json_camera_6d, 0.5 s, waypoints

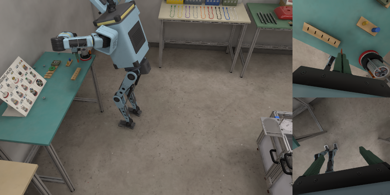R -405 -746 2386, 2 73 69, 34 -65 68, 110. L -631 -366 2074, 2 72 69, -13 -68 72, 2. Base. Camera 2107, -2 -72 -70
{"right": {"position": [-0.405, -0.746, 2.386], "rotation": [-0.940, -0.221, 0.259, 0.340, -0.650, 0.680], "gripper": 0.110}, "left": {"position": [-0.631, -0.366, 2.074], "rotation": [-0.991, 0.102, -0.083, -0.130, -0.682, 0.719], "gripper": 0.002}, "base": [0.000, 0.000, 0.000]}

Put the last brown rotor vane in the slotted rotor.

{"right": {"position": [-0.405, -0.746, 2.386], "rotation": [-0.940, -0.222, 0.259, 0.340, -0.649, 0.680], "gripper": 0.110}, "left": {"position": [-0.622, -0.465, 2.102], "rotation": [-0.760, 0.458, -0.461, -0.649, -0.520, 0.555], "gripper": 0.000}, "base": [0.000, 0.000, 0.000]}
